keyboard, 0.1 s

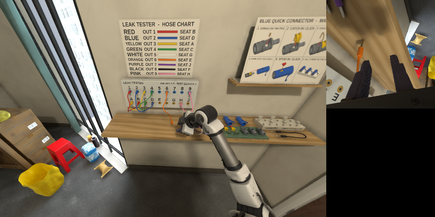R 90 421 461, -34 77 54, -26 47 -84, 31. Base. Camera 1365, 0 54 84, 100 0 0

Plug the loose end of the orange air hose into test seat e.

> f10 w10 k1 e3 j4 z27
